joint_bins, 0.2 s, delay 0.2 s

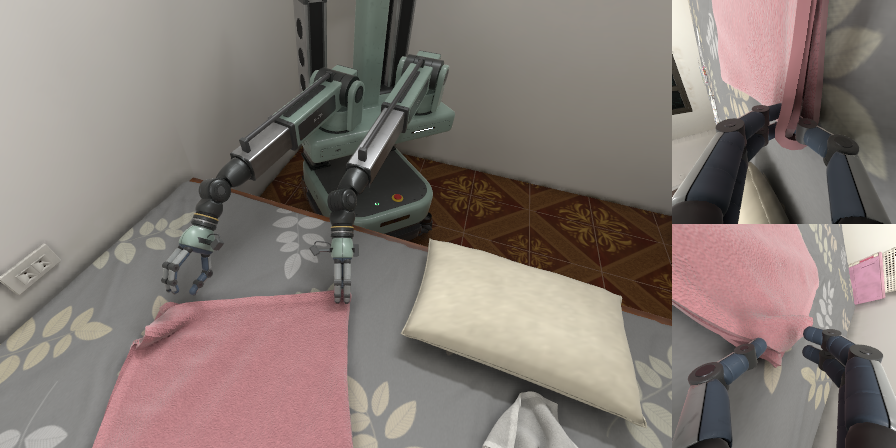R joints 56 85 146 28 -32 -13, 528 -766 91, 66 -53 -53, 16 -59 79, 39, tips 0 -28 146, 12 29 146, -12 28 147. L joints -49 82 255 -36 -38 46, 665 -415 36, 74 -31 -60, -55 23 -80, 0, tips 0 11 146, 12 -6 147, -12 -7 147. Torso joints 197. Camera 1068 -612 775, -63 28 -73, 39 92 1

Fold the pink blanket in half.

132 126 134 143 118 78 81 128 128 128 128 128 128 128 128 128 128 128 128 128 128 128 0 128 128 128 128 128 128 128 128 128 128
